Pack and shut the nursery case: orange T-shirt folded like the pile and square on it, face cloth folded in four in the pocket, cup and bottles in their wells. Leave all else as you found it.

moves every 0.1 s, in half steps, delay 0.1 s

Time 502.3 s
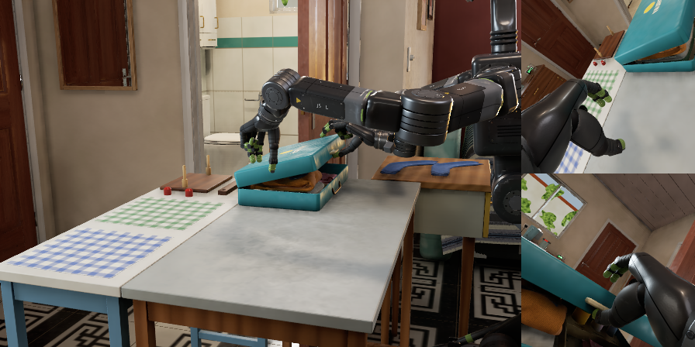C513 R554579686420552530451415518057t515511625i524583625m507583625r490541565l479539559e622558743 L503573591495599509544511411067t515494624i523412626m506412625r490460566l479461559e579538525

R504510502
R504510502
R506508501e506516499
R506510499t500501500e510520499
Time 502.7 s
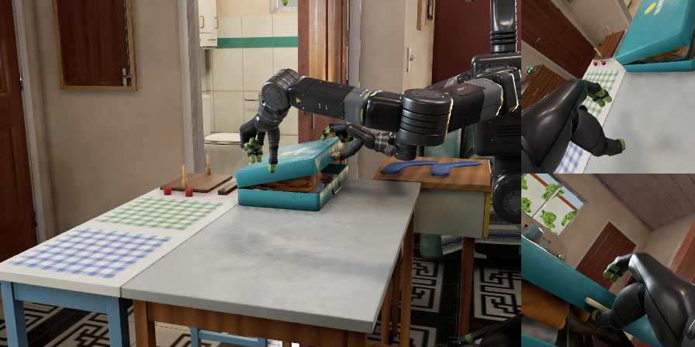C513 R555582686420552530451415518058t515510624i524583625m507583625r490541565l479539559e623560743 L503573591495599509544511411067t515494624i523412626m506412625r490460566l479461559e579538525

R504510500e510520499
R504508500e508516497
R504512500
R504510502
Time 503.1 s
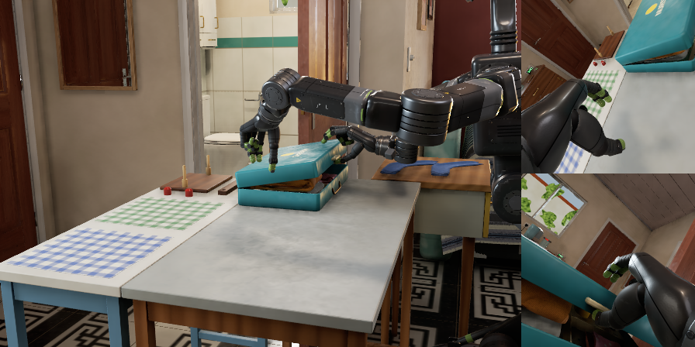C513 R556584686420552530451415518058t515510624i524583625m507583625r490541565l479539559e625564743 L503573591495599509544511411067t515494624i523412626m506412625r490460566l479461559e579538525

R504512502t500502501
R504510502
R504510500
R504508500
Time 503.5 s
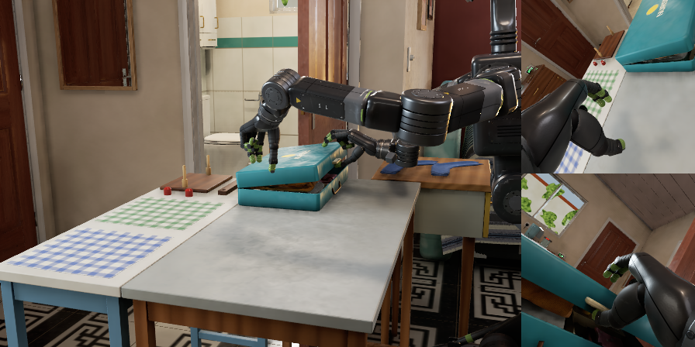C513 R556587686420552530451415518058t515510625i524583625m507583625r490541565l479539559e625565742 L503573591495599509544511411067t515494624i523412626m506412625r490460566l479461559e579538525

R504510500
R504510500
R504510500e508516497
R502508502e510518499
